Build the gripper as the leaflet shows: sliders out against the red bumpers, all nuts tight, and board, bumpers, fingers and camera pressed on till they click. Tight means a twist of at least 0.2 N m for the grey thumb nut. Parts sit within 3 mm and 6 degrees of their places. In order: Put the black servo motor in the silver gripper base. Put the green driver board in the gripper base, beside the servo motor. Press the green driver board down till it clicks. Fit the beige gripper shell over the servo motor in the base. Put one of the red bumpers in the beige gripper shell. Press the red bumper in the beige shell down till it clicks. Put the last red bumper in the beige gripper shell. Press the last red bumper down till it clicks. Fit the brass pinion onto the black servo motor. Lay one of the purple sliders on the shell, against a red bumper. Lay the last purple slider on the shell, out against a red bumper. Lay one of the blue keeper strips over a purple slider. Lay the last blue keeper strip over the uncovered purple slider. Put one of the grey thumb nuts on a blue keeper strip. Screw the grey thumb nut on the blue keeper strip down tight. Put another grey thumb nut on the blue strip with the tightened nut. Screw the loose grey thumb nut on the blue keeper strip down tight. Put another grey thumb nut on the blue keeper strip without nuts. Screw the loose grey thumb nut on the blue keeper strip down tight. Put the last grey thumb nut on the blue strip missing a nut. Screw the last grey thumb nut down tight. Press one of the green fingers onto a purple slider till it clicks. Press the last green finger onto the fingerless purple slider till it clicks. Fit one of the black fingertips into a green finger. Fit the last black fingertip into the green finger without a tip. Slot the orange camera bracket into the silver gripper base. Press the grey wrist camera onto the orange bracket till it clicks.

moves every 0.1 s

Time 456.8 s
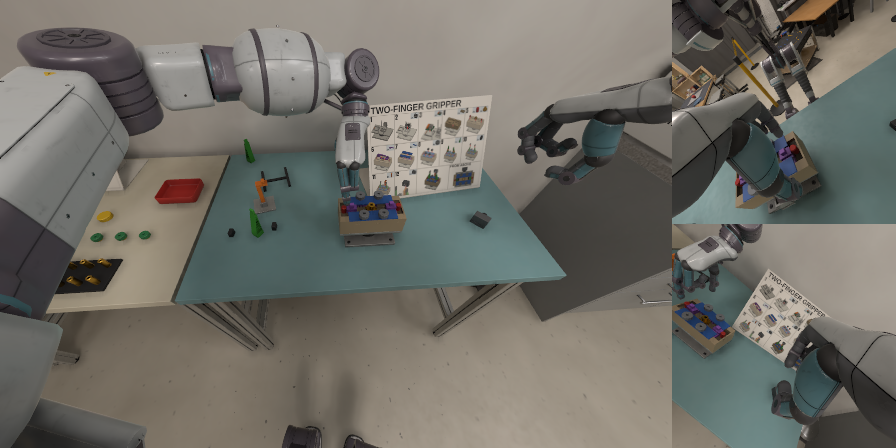C551 R595565337500600500473500596014t524534633i526582635m509554593e669531221 L504600365501600498492502600053t521493653i522394655m509446593e412531340 E511551

L456500495499481500500t500489500i500510500e448501482
L457501494499481500500t500490500i500510500e448502479
L457501494499482499500t500490500i500510500e450501477
L457501495499482499500t500491500i500505500e449501473
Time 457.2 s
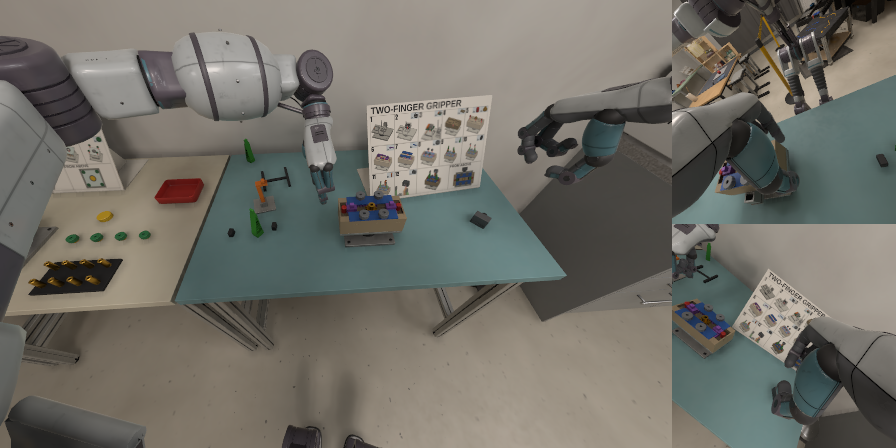C551 R595565337500600500473500596014t524534633i526582635m509554593e670531221 L487600362502600497466503594034t521480653i522406655m509446593e391531331 E511551

L457501495499482499500t500502500e451501471
L457503495499481500500t500496500i501509499m500500499e454504470
L457503495499481500500t500501500i500502500m499500500e456502468
L457503495499482500500t500495500m500500501e456503465
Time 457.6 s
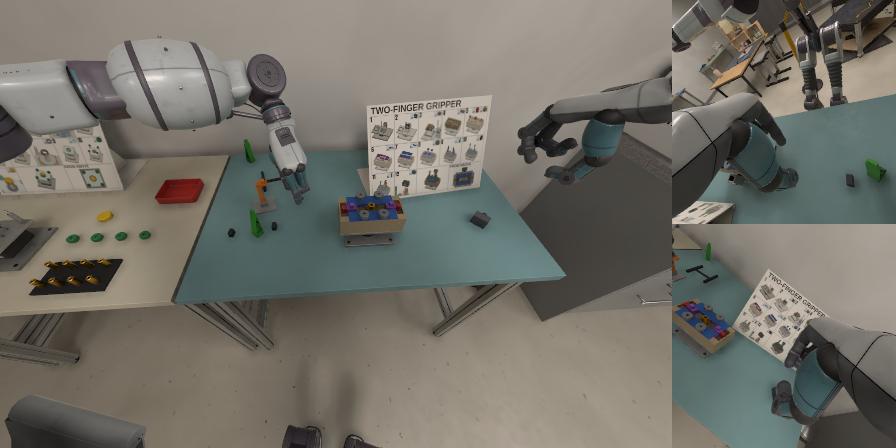C551 R595565337500600501473500596014t524534633i526582635m509554593e670531221 L470601360503600497443504582027t521477653i522413655m508446592e372532319 E511551

L457503495499482499500m500500501e459503464
L458505494499482499500t500497500e461503462
L458505495499482499500
L459509494500482500500
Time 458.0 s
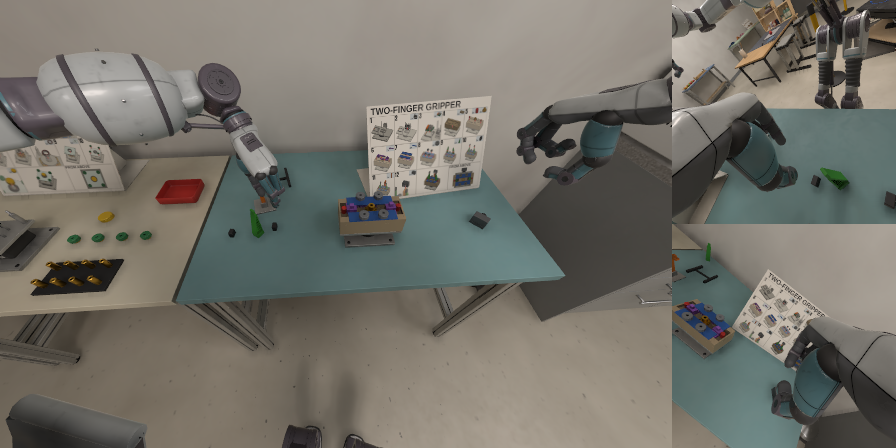C551 R595565338500600501473499596014t524534633i526582635m509554593e670531221 L452604358504600497424505565025t521474653i522411655m509446593e356534304 E511551

L465512496500483500500
L473514496500486500500
L484510498500492500500
L494505500500497500500
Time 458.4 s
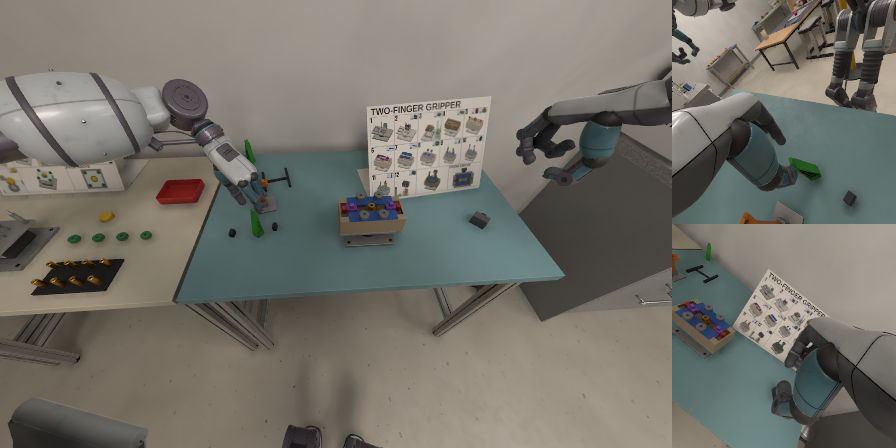C551 R595566338500600500473500596014t524534633i526582635m509554593e670531221 L441609356505600498413505549025t521474653i522411655m509446593e347537292 E511551

hold
hold
hold
L501511499500501500500
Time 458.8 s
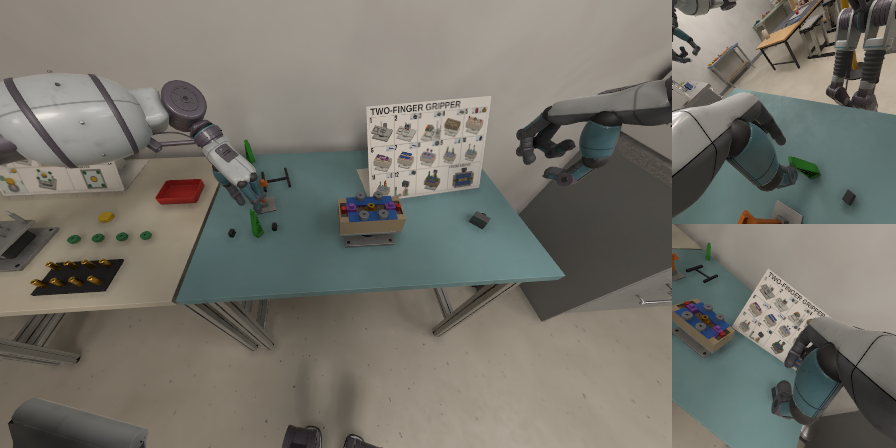C551 R595566338500600500473500596014t524534633i526582635m509554593e669531221 L441609357505600498413505549025t521474653i522411655m509446593e347537292 E511551

L501521499
L501527500499501500500e503505505
L501523501
L500518500
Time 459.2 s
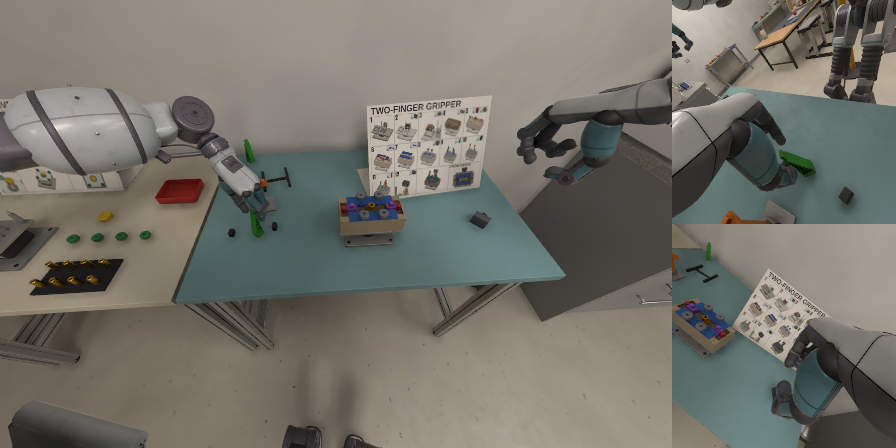C551 R595565337500600500473500596014t524534633i526582635m509554593e670531221 L441617356505600497413506550025t521474653i522411655m509446593e348538294 E511551

L500512500
hold
L500503499
L500500500
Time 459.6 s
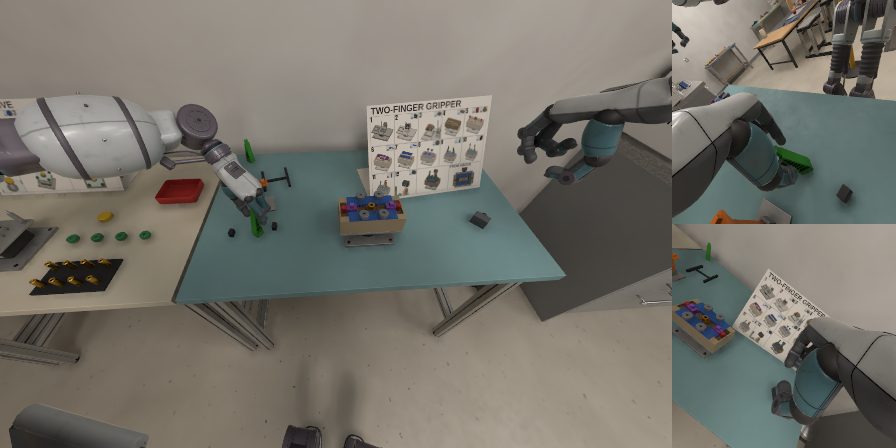C551 R595565338500600500473500596014t524534633i526582635m509554593e670531221 L441621356505600497413506550025t521474653i522411655m509446593e348539294 E511551

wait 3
Lt500498500i500503500
Lt500495500i501507500
Lt500495500
Lt500495500i501507500
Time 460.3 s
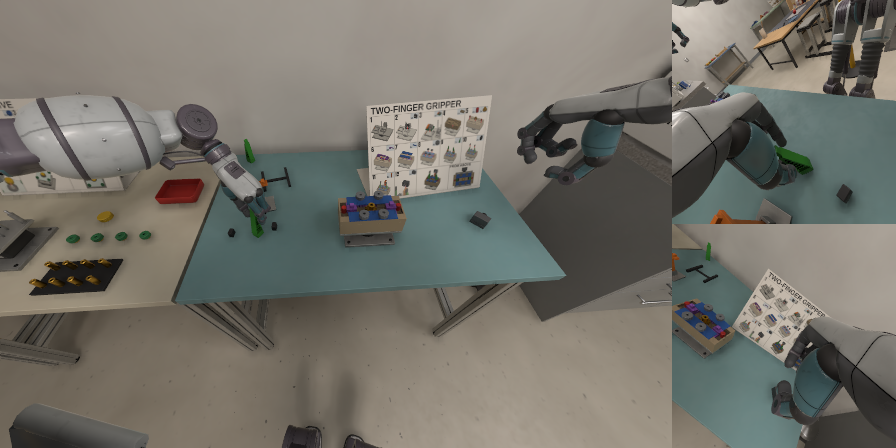C551 R595565338500600500473500596014t524534633i526582635m509554593e670531221 L441620356505600497413506550019t521470653i523416655m509446593e348539294 E511551

Lt500495500i501506500
Lt500495500i501506500
Lt500495500i501506500
Lt500495500i500506500
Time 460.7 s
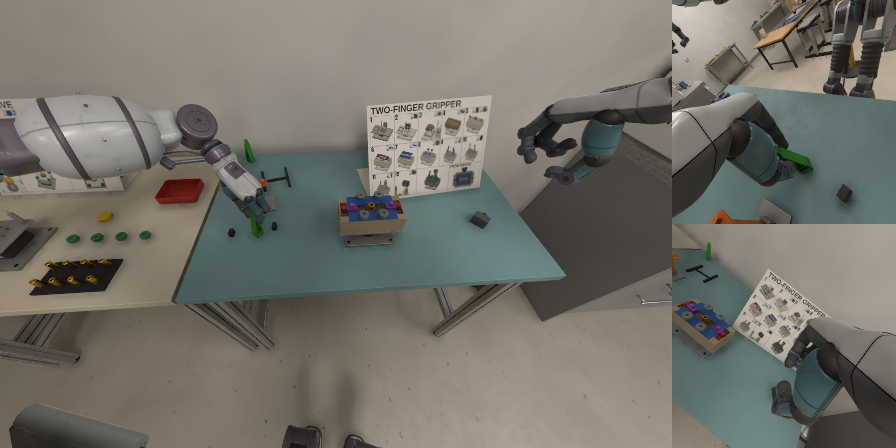C551 R595565338500600500473500596014t524534633i526582635m509554593e670531221 L441620356505600497413506550010t522465653i524423655m509446593e348539294 E511551

Lt500495500i500506500
Lt500498500
Lt500494498i501507498m500500499
Lt501488496i502512495m500501496
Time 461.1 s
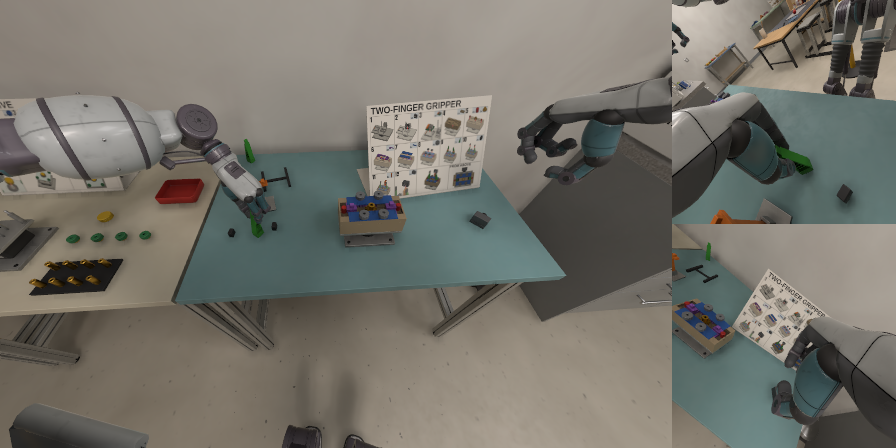C551 R595565338500600500473500596014t524534633i526582635m509554593e669531221 L441620356505600497413506550006t521463654i524427656m509446593e348539294 E511551

Lt502482495i503516494
L500498500t502483495m500500496
L500496500t502483495m500500496
L500491500i502516495m500500496
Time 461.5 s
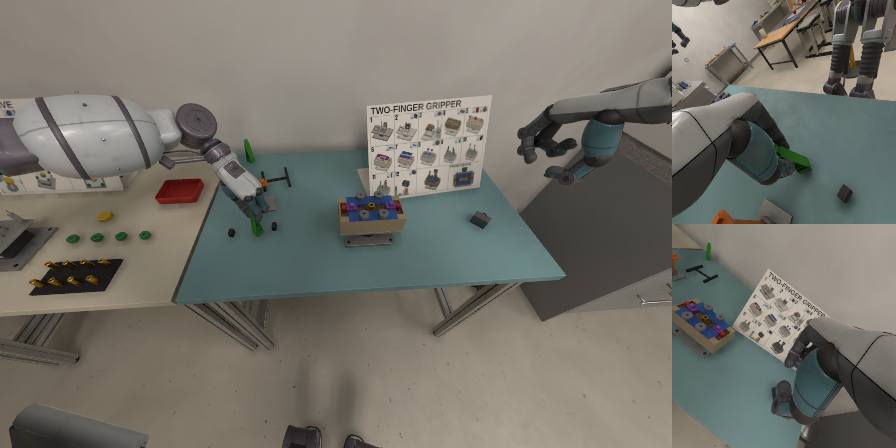C551 R595565338500600500473500596014t524534633i526582635m509554593e670531221 L441620356505600497413506550004t521461653i525428655m509446588e348539294 E511551

L500487500m500500496
L500482500
L500480500m500500496
L500486500
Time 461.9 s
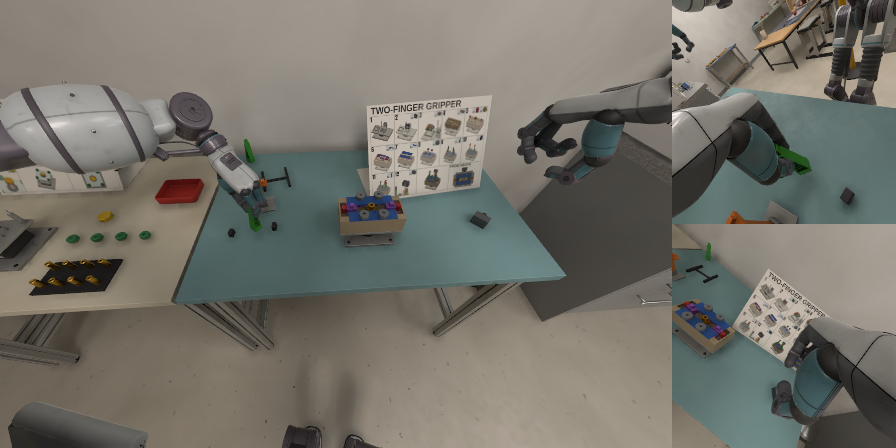C551 R595565338500600500473500596014t524534633i526582635m509554593e670531221 L441613356505600497413506550004t521461653i524427655m509446584e347538293 E511551

Lm500500496
hold
L500500501
Lm500498498
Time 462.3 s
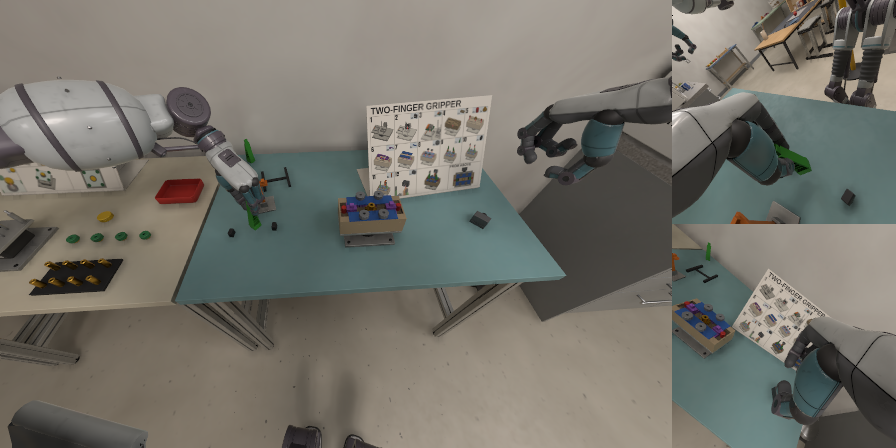C551 R595565338500600500473500596014t524534633i526582635m509554593e670531221 L441612356505600497413506550004t521461653i524427655m509446580e347538293 E511551

hold
hold
hold
hold
L514494500500505500500e507494510
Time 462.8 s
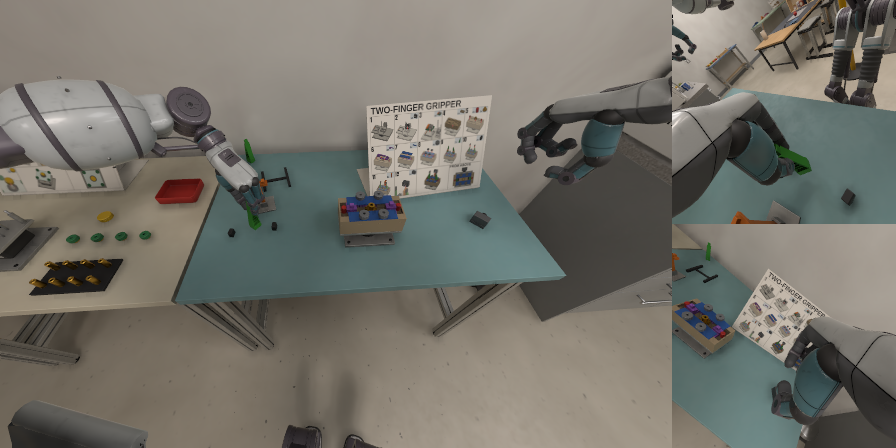C551 R595565338500600500473500596014t524534633i526582635m509554593e670531221 L441612356505600497413506550005t521461653i524427655m509444579e347538293 E511551

L528487500500510500500e517492523
L541482501500514500500e526491533
L545482501499515501500e531494537
L548480501499516501500e536491539
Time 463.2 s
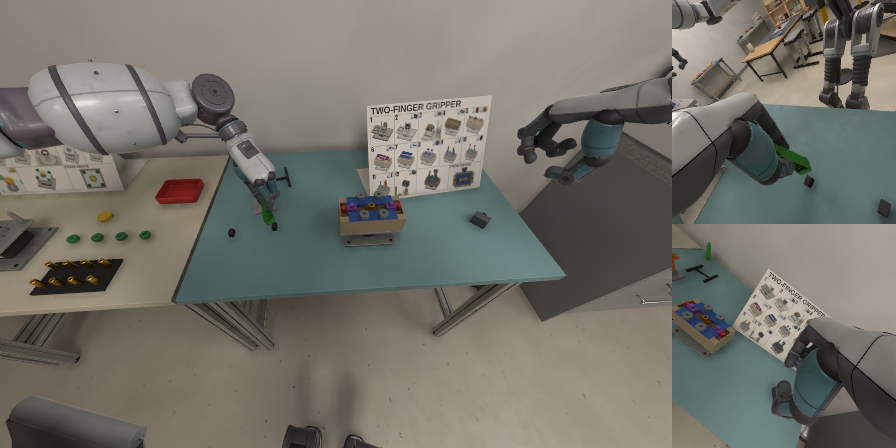C551 R595565338500600500473500596014t524534633i526582635m509554593e669531221 L455605357505600496423506564005t521461653i524427655m509444579e356535304 E511551

L548480500499517501500e538491538
L548478501500517500500e543490538
L549481500499517501500e546491537
L550481501500517501500e548491535
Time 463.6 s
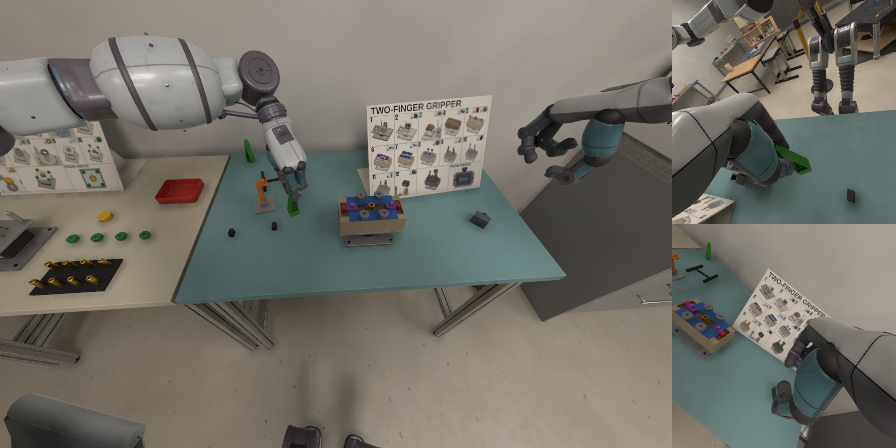C551 R595565338501600501473500596014t524534633i526582635m509554593e670531221 L475597357503600495440506580005t521461653i524427655m509444579e373531320 E511551

L550483501500516501500e550493533
L550483501500516500500e550491529
L549483500499516500500e553490527
L545486500500516501500e553491524
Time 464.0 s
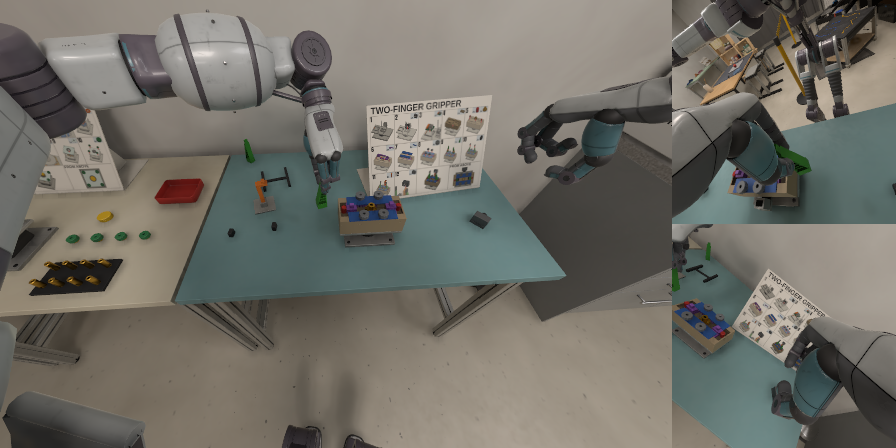C551 R595565338500600500473500596014t524534633i526582635m509554593e669531221 L495590357501600494460506592005t521461653i524427655m509444579e394527332 E511551

L542489500500514501500e549495520
L536493500500511500500e541497515
L529497500500509500500e534498511
L520502500500507500500
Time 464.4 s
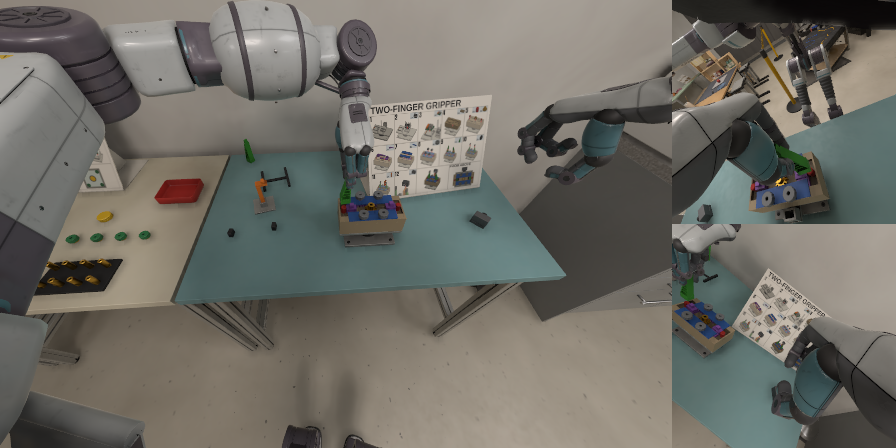C551 R595565337500600500473500596014t524534633i526582635m509554593e669531221 L509587357499600493476506597005t521461653i524427655m509444579e411525339 E511551

L514506500500506500500
L507506500
hold
L500500500t504484496
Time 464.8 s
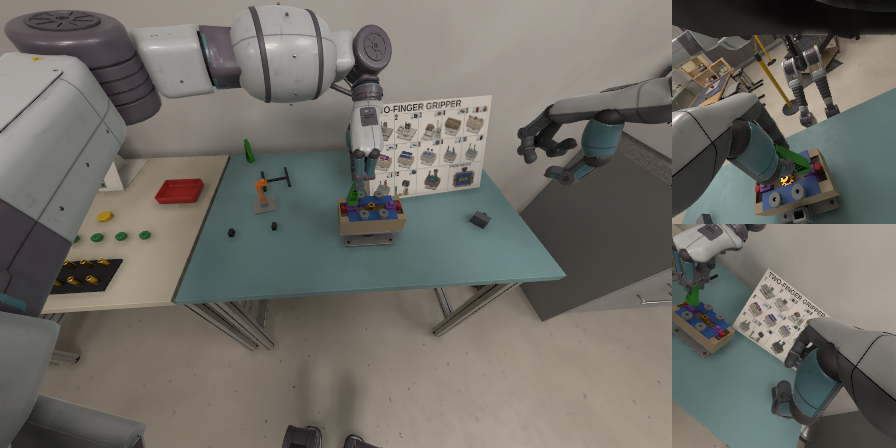C551 R595565337500600500473500596014t524534633i526582635m509554593e669531221 L513589358498600493482506598005t521461653i524427655m509444579e416527341 E511551

hold
hold
L500502500501500501500
L500504500501499502500
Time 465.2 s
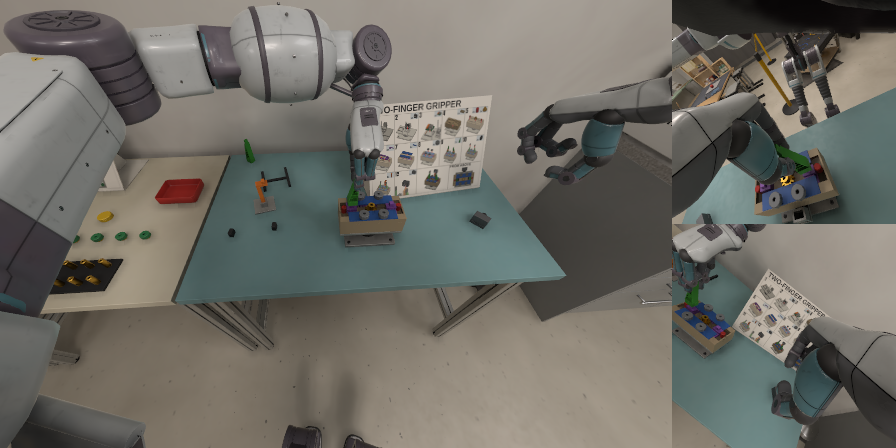C551 R595565338500600500473500596014t524534633i526582635m509554593e670531221 L513589358498600494481506598005t522461653i524427655m509444579e416527341 E511551

L501505499501499502500
L500505499
L500505500
L500504500
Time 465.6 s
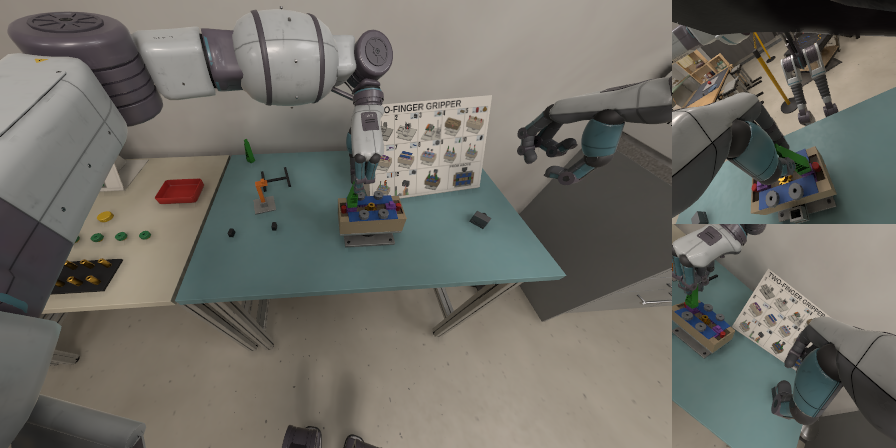C551 R595565337500600500473500596014t524534633i526582635m509554593e669531221 L513591357496600495481505598005t522461653i524427655m509444579e416527341 E511551

L500503500
hold
Lt502484495
hold
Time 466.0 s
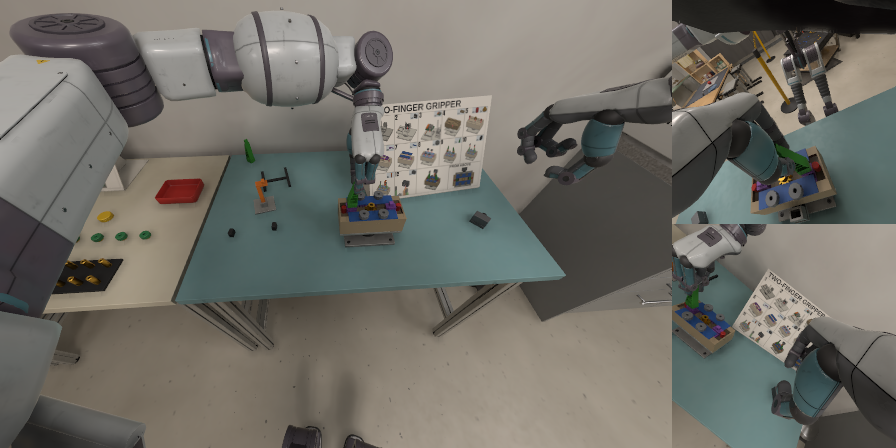C551 R595565338500600500473500596014t524534633i526582635m509554593e669531221 L514591357496600495481504598005t522461653i524427655m509444579e417528341 E511551

hold
hold
L500502500
L500505500
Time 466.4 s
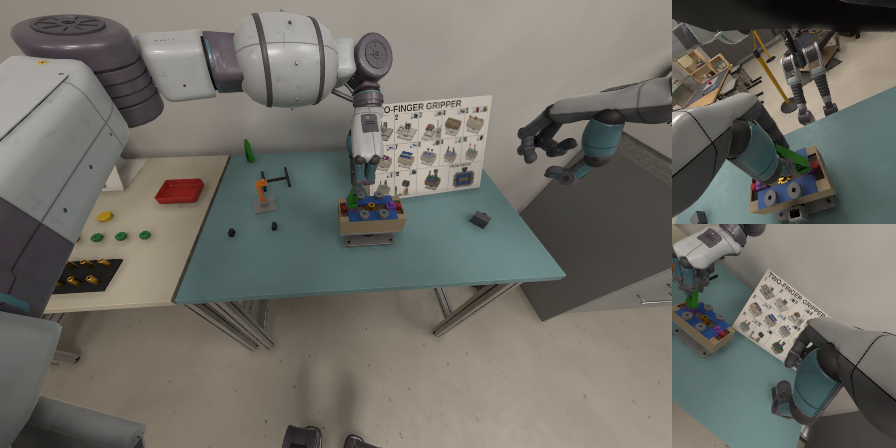C551 R595565337500600500473500596014t524534633i526582635m509554593e670531221 L513592357496600495481505598005t522461653i524427655m509444579e416528341 E511551

L500508500e500501500
L500508500
L500506500
hold
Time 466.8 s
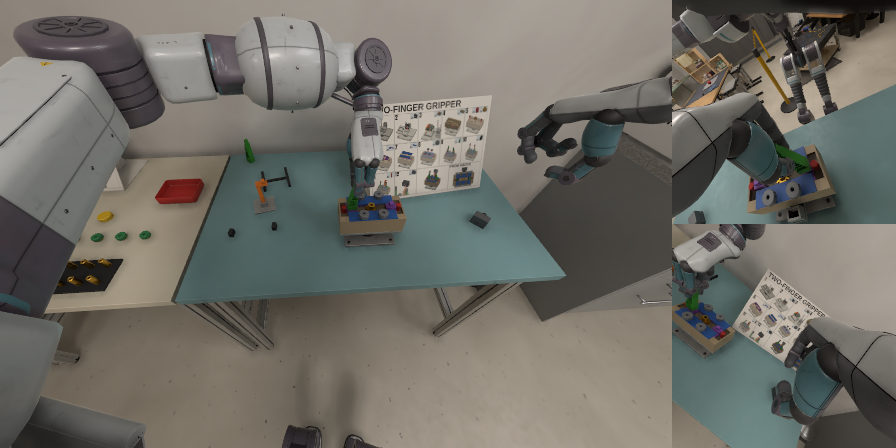C551 R595565338500600500473500596014t524534633i526582635m509554593e670531221 L514594357496600495481505598005t522461653i524427655m509444579e417528341 E511551

hold
hold
Lt501492498i502509497
Lt500500501i500501500
Lt500501500i500499500
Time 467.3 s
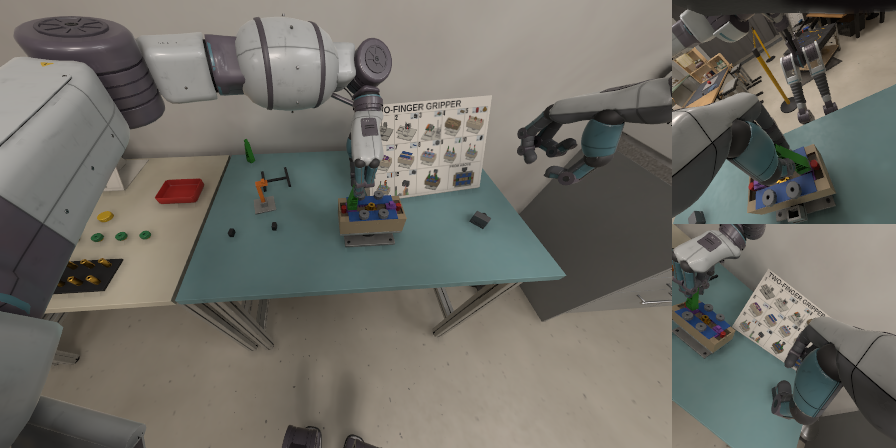C551 R595565338500600500473500596014t524534633i526582635m509554593e670531221 L514594357496600495481505598007t522463654i524427655m509444579e417528341 E511551

hold
Lt500500499i500499500
L500499500i500499500
L500485500t500504500i499495500m500500501
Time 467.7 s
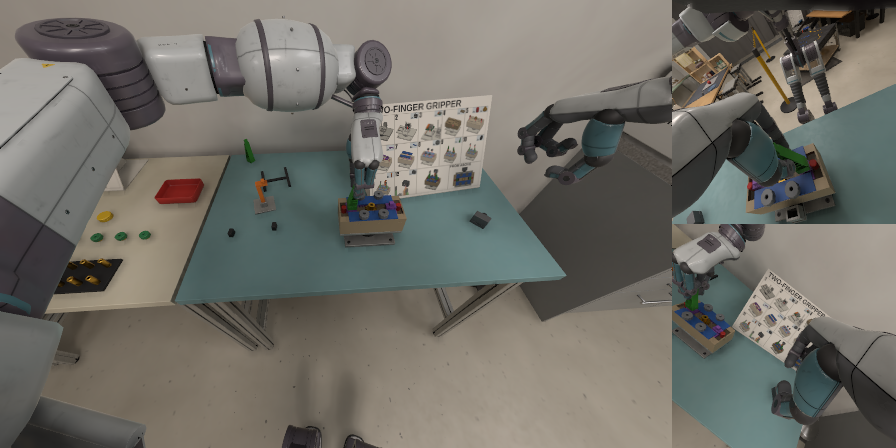C551 R595565337500600500473500596014t524534633i526582635m509554593e669531221 L513594357496600494481505598009t522464653i524425655m509444579e417529341 E511551

L497470501500498500500t500509500i498488499m500500502e494486497
L488465505500491500500t500512500i498486499m500502508e481483493
L476472510500484500500m500501506e468486489
L466483514500481499500t500504500m500502509e459493486
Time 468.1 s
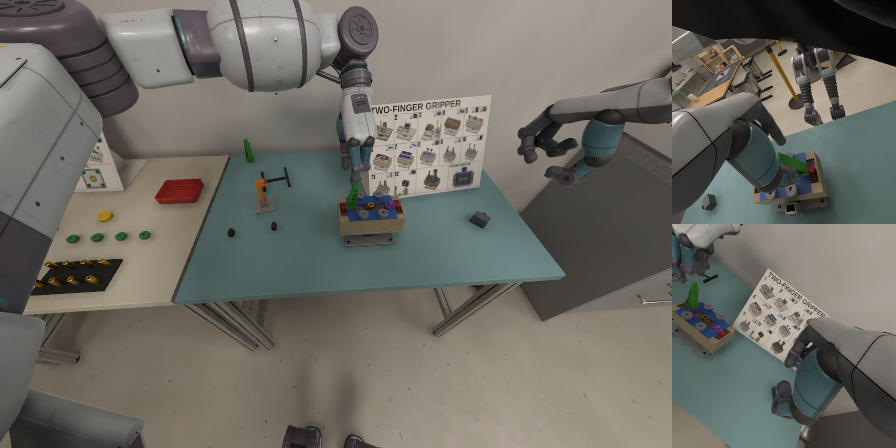C551 R595565338500600501473500596014t524534633i526582635m509554593e669531221 L507582360497600494466504594026t521475653i522411654m509446585e410523339 E511551

L462490517500480499500t500499500m500500507e457496484
L461495519500480499500m500500506e458500483
L462497520500480500500e460501482
L463499520500480500500m500500502e462501481
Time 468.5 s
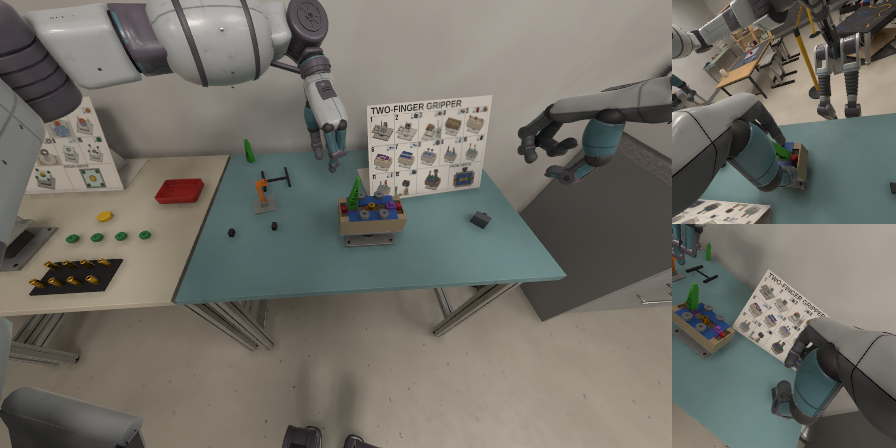C551 R595565337500600500473500596014t524534633i526582635m509554593e670531221 L492580367499600494442504581025t522473653i522410654m509446592e393522332 E511551

L463501520500480500500m500500501e464504481
L463501522500480499500e467502481
L464503523500480499500e469504481
L464502524501480499500e472503482
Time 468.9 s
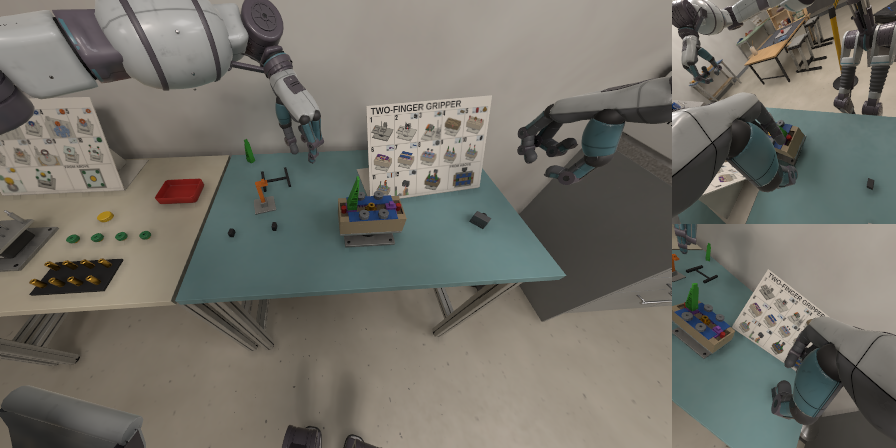C551 R595565338500600501473500596014t524534633i526582635m509554593e670531221 L477581376502600494421505561025t522473653i522410654m509446593e380523324 E511551

L465504523501480500500e474502482
L466503524501480500500
L467504525501480500500
L467506526501480500500
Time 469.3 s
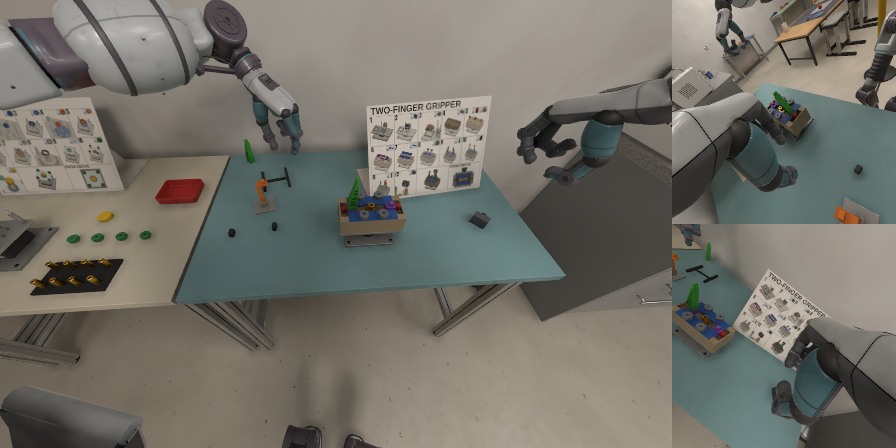C551 R595565338500600500473500596014t524534633i526582635m509554593e669531221 L463582386503600495407505537025t522473653i522410654m509446593e370525318 E511551

L468505527501480500500e483502486
L469506527501480500500e485501487
L469506528501480499500e487502489
L470506528501481499500e488503489
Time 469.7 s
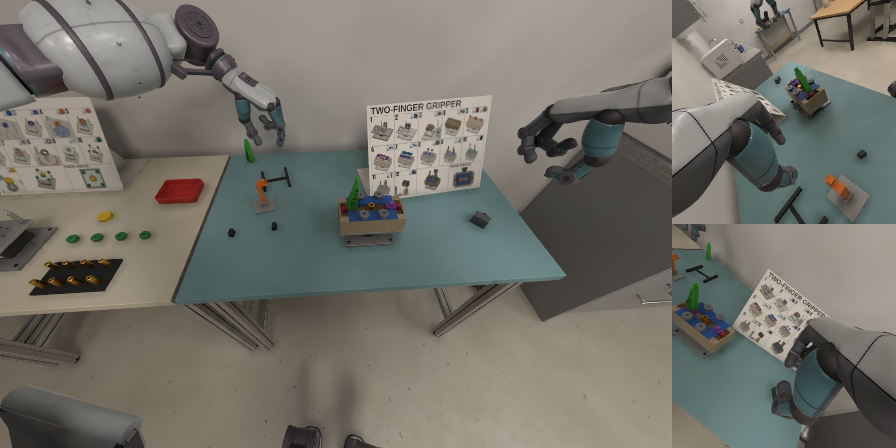C551 R595565337500600500473500596014t524534633i526582635m509554593e669531221 L450585397505600496401506509025t522473653i522410654m509446593e365526312 E511551

L470507529501480500500e490503491
L472507530502480501500e492500492
L472508531502480500500
L473507531502480500500
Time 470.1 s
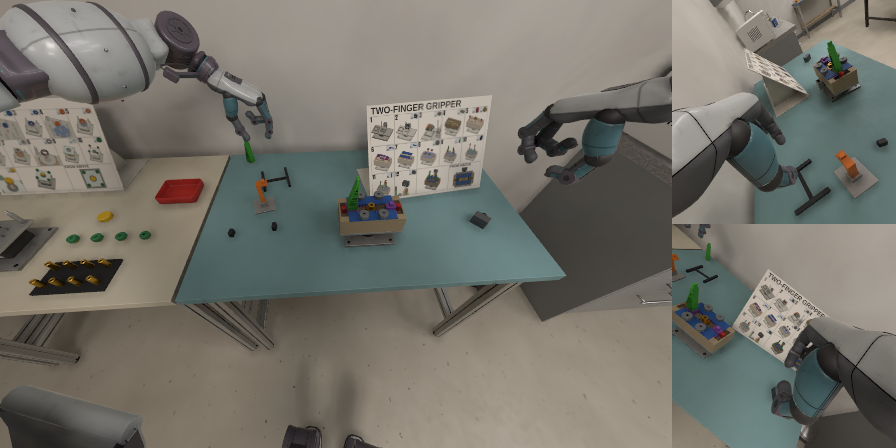C551 R595565338500600501473500596014t524534633i526582635m509554593e669531221 L438588410506600499402506482025t522473653i522410654m509446593e362527309 E511551

L473510531501480500500
L475508532501480500500
L476509533501480501500e501499500
L477510533502480501500e503496503
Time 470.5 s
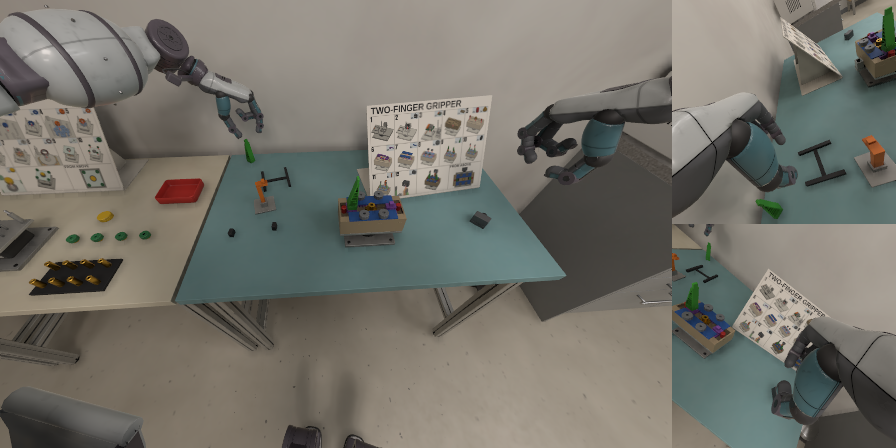C551 R595565337500600500473500596014t524534633i526582635m509554593e670531221 L427591422506600500411505455025t522473653i522410654m509446593e361528309 E511551

L478510533502480501500
L478510534502480501500
L479511535502480501500
L480513535502480501500
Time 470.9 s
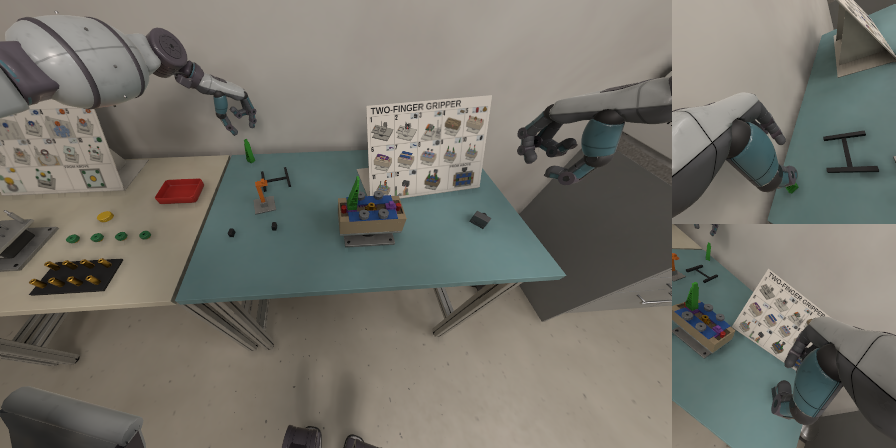C551 R595565337500600500473500596014t524534633i526582635m509554593e670531221 L418595436505600503427505432025t522473653i522410654m509446593e364528312 E511551

L481515534501480501500e512500510
L483519532501480501500e514499512
L486522529502482501500e514502513
L492528518502488501500e509507508
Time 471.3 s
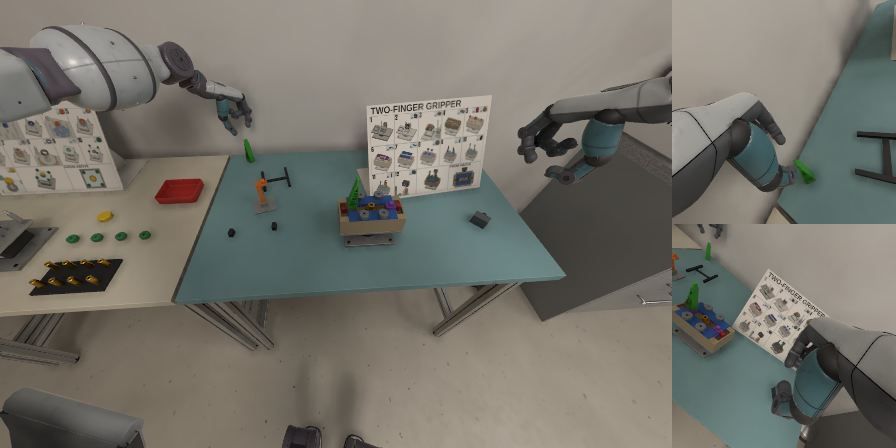C551 R595565337500600500473500596014t524534633i526582635m509554593e669531221 L411603449504600504447505415025t522473653i522410654m509446593e369529317 E511551

L498531507e505511505
L500522501
hold
hold
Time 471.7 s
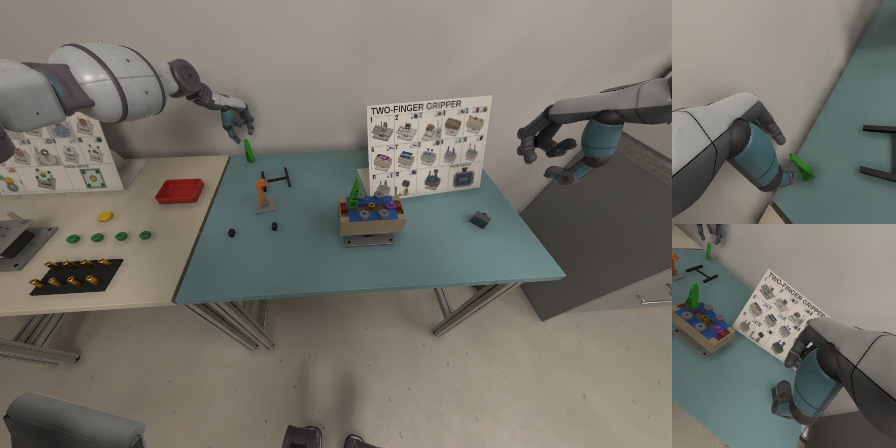C551 R595565338500600500473500596014t524534633i526582635m509554593e670531221 L410610449503600505449506414025t522473653i522410654m509446593e371532318 E511551

hold
hold
L501512500500502500500
L501523499500503500500
